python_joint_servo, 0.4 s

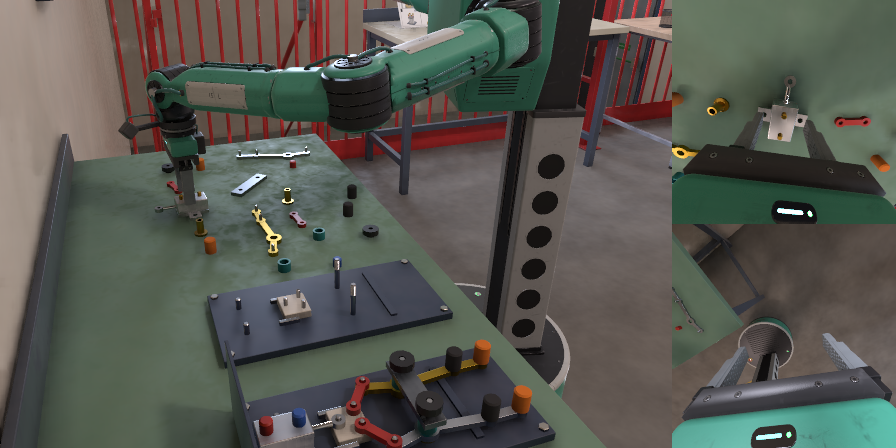R joints 94 65 -67 120 -74 112 -116, 456 -322 1143, -1 0 -100, -9 -100 0, 110. L joints 82 41 -87 75 84 -85 -126, 703 305 903, 0 0 -100, 34 -94 0, 60. Torso joints 629. Base. Camera 471 1393 1397, -5 -88 -47, -100 6 0
right.servo_j([1.637, 1.126, -1.166, 2.090, -1.298, 1.954, -2.027])
right.gripper.move(0.110)
left.servo_j([1.426, 0.712, -1.527, 1.309, 1.474, -1.492, -2.197])
left.gripper.move(0.060)
torso.move(0.629)
base.move(0.000, 0.000, 0.000)

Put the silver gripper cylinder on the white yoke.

left.servo_j([1.408, 0.709, -1.529, 1.299, 1.465, -1.476, -2.201])
left.gripper.move(0.021)
